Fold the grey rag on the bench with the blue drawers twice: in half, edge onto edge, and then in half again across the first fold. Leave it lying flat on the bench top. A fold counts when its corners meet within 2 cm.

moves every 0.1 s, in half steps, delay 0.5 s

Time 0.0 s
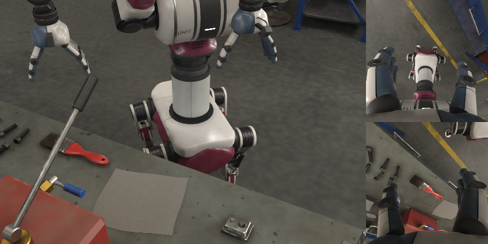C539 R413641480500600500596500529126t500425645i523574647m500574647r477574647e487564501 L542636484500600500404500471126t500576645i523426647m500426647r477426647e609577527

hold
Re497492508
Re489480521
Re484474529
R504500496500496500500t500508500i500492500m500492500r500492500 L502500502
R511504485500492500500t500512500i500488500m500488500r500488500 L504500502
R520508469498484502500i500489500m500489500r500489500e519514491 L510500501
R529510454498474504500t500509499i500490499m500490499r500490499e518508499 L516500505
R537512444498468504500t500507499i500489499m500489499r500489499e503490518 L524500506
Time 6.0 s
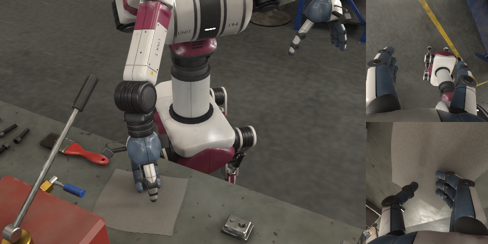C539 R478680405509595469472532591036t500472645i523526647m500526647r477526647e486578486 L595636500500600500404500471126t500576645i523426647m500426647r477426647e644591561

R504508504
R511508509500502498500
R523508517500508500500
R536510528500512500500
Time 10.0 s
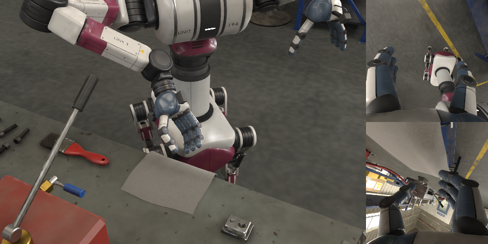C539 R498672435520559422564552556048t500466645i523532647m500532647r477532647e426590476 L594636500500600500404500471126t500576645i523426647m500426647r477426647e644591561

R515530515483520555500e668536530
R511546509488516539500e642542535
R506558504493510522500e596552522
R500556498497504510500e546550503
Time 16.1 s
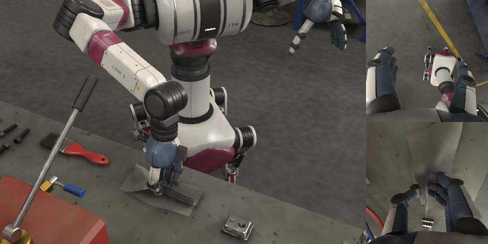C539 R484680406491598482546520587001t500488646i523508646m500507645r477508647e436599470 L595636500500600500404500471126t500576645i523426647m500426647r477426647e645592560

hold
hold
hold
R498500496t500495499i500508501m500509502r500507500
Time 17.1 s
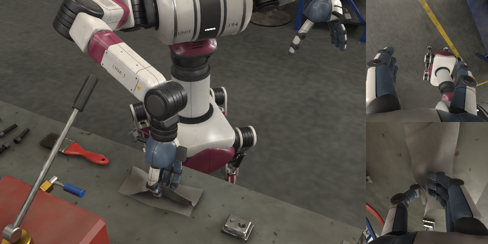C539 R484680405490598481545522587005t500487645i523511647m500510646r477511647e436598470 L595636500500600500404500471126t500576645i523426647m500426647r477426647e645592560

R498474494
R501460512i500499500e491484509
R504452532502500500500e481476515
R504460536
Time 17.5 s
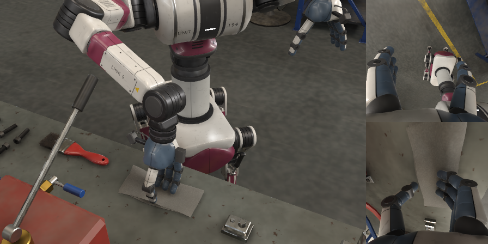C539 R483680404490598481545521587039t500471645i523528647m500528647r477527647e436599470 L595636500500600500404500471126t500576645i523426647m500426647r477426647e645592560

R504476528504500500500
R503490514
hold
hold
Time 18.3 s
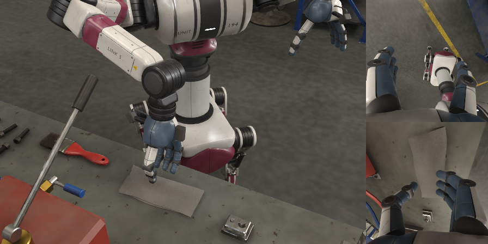C539 R484668410491598483545520587039t500471645i523527647m500527647r477527647e433593473 L595636500500600500404500471126t500576645i523426647m500426647r477426647e645592560

R498540492519496491500
R501546492521494489500
R502546494517494491500
R500542498510498495500
R500532498504500498500
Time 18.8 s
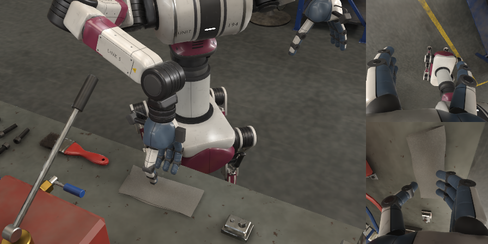C539 R484671410493599487544514588039t500471645i523527647m500527647r477527647e433595472 L595636500500600500404500471126t500576645i523426647m500426647r477426647e645591560

R500524500
hold
R498514500r500501500
R498512500
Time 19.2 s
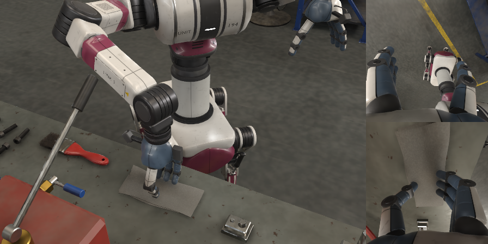C539 R484680409499600499542501591039t500471645i523527647m500527647r477527647e435602469 L595636500500600500404500471126t500576645i523426647m500426647r477426647e645592560

R498508500t500501500
hold
R498506500
Rt500501501r500501501
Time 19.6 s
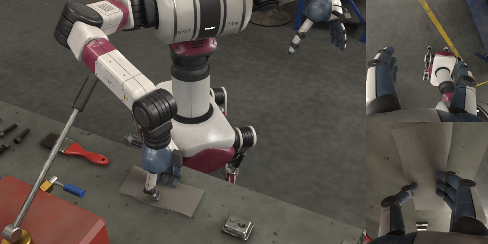C539 R484682409500600500542500591038t500471645i523527646m500527646r477526646e435604468 L595636500500600500404500471126t500576645i523426647m500426647r477426647e645591560

hold
Rr500501501
R500506500
hold
R500506502500510500500r500501500
R500506504500522500500
R502506508502540500500
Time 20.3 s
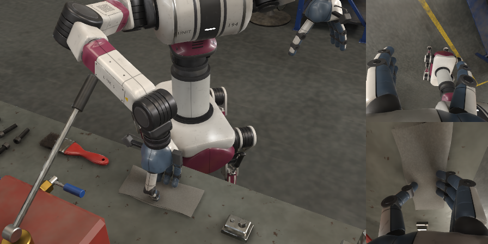C539 R484682409500600500542500591038t500471645i523527646m500527646r477527647e435604468 L595636500500600500404500471126t500576645i523426647m500426647r477426647e645592560

R505506510502554500500r500501500
R505506510502562500500
R505506510502566500500
R505506510500568500500t500499500e504494500
R507506510500568500500
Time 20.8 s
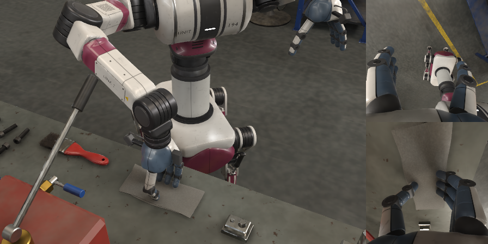C539 R484682409500600499552501585038t500472645i523527646m500527646r477527647e435602468 L595636500500600500404500471126t500576645i523426647m500426647r477426647e645591560

R505506510502568500500
R505506510502568500500
R505506510500568500500
R505506512500566500500
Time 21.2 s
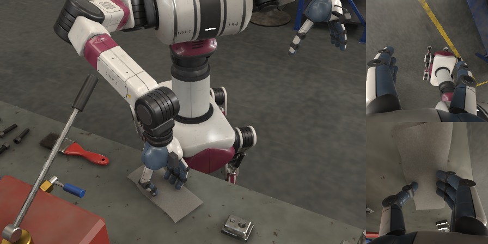C539 R486682411500600499584500554037t500472645i523527647m500527647r477528647e437600469 L595636500500600500404500471126t500576645i523426647m500426647r477426647e645591560

R507506512500564498500e502490504
R505506510500562498500
R502506506502548500500r500500499
R502506504502532500500t500499500r500499500
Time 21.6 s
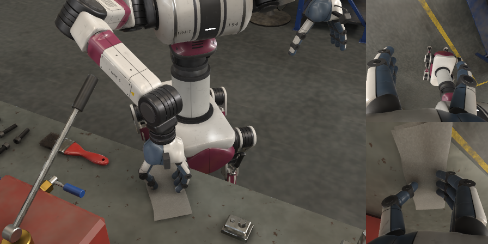C539 R487682413500600500600500507038t500471645i523527646m500527646r477528647e439596470 L595636500500600500404500471126t500576645i523426647m500426647r477426647e645591560

R502506502500518500500
hold
hold
Ri500501500
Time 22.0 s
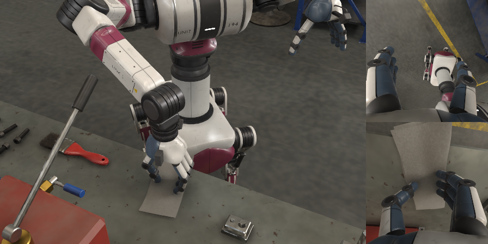C539 R488682415500600499593500462038t500472645i523527646m500527647r477528647e440594471 L595636500500600500404500471126t500576645i523426647m500426647r477426647e644591560

hold
hold
Ri500501501
hold
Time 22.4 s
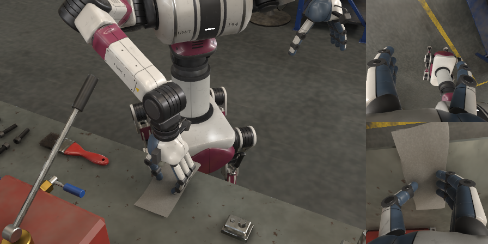C539 R489682415500600500588500453038t500471645i523527646m500527646r477527647e441593471 L595636500500600500404500471126t500576645i523426647m500426647r477426647e644591560

R498502500t500494500i500507501m500506500r500505500
R498492500t500493500i500508500r500506500
R498478502t500492500i500509500m500505500r500507500
R502462504498496504500t500496500i500504500m500502500r500503500
R504456508497488510500t500499500i500499500
R511470517494476524500t500501500r500499500
R518488525490466537500e557470508
R522496529487460543500e565470512
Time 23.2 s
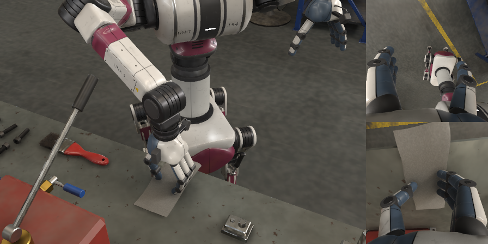C539 R488681415500600500588500453046t500467645i523532647m500531647r477531647e440592472 L595636500500600500404500471126t500576645i523426647m500426647r477426647e645592560

R520496531487458543500t500501500
R518494533487458545500
R520498533487458545500
R522498529487456545500
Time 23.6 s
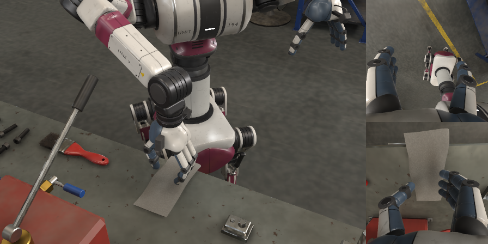C539 R490673418488599495593510464049t500465645i523533647m500532647r477533647e447585474 L594636500500600500404500471126t500576645i523426647m500426647r477426647e644592560

R518498531487458543500
R516502533487458543500e576490527
R518510533489458545500e574498525
R518520531489458545500
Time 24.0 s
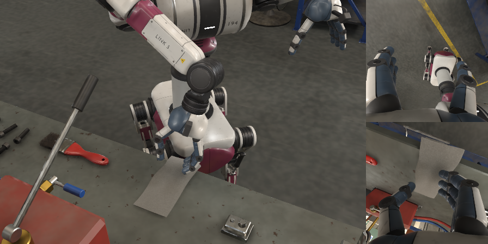C539 R493672424461589477592538491049t500466645i523533647m500532647r477532647e463579478 L594636500500600500404500471126t500576645i523426647m500426647r477426647e644591561

R516520531487458543500
R512522533487458543500e571524516
R514524531487458543500e544544491
R514528529487458543500e526560472
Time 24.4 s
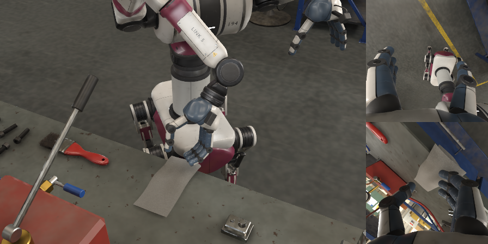C539 R496671430447573456577563511049t500466645i523533647m500532647r477532647e475576483 L594636500500600500404500471126t500576645i523426647m500426647r477426647e644591560

R512528527488462539500e529564476
R509542519492474527500e520570471
R502558508495486514500e516572471
R498558498e515560481
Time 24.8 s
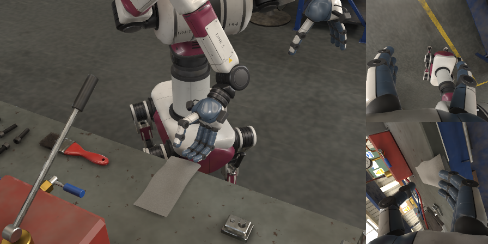C539 R500675437445546430542587524049t500466645i523533647m500532647r477532647e494582487 L595636500500600500404500471126t500576645i523426647m500426647r477426647e644591560

R498542496e511540489
R493522490
R489510483
R489500479
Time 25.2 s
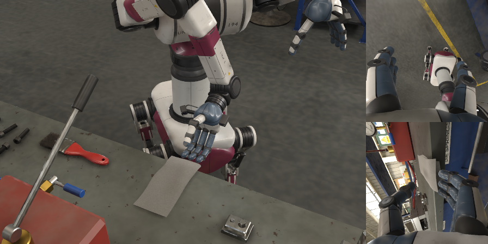C539 R503681441454529416515596524049t500466645i523532647m500532647r477532647e498592483 L595636500500600500404500471126t500576645i523426647m500426647r477426647e644591560

R489498481
R491496483
R493492486
R498484494
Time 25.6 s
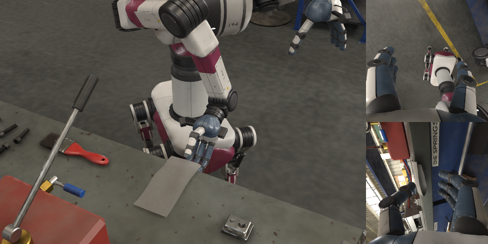C539 R502691439455527415513596524049t500466645i523533647m500532647r477532647e499601479 L595636500500600500404500471126t500576645i523426647m500426647r477426647e645592560

R500478500
R500478502
R502482502
R502490502
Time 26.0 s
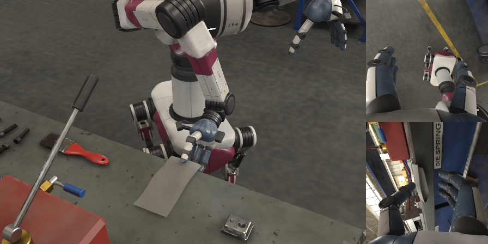C539 R499690435455527415513596524049t500466645i523533647m500532647r477532647e497600479 L595636500500600500404500471126t500576645i523426647m500426647r477426647e645592560

hold
hold
Rt500501500i500499500m500499500r500499500
Rt500519500i500489501m500490501r500490501
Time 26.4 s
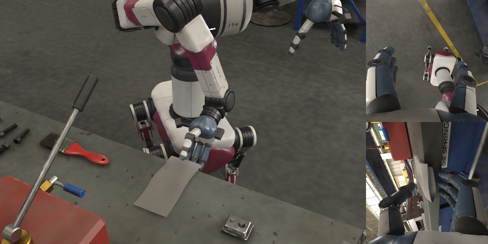C539 R499686435455527415513596524049t500466645i523533647m500532646r477532647e496596480 L595636500500600500404500471126t500576645i523426647m500426647r477426647e645592560

Rt500518502i500490502m500489501r500490502
Rt500518501i500489501m500488500r500490501
Rt500514500i500488500m500487499r500488500
Ri500486498m500486498r500487499
Rt500506499m500487498r500489499
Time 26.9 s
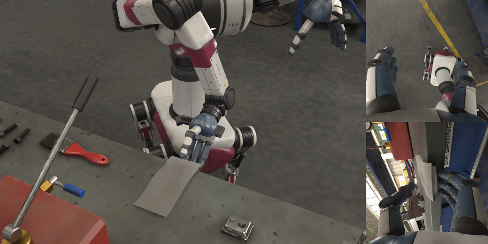C539 R499685435455527415513596524044t500468645i523531647m500531647r477531647e496595480 L595636500500600500404500471126t500576645i523426647m500426647r477426647e645592560

Rm500489498r500493499
hold
hold
hold
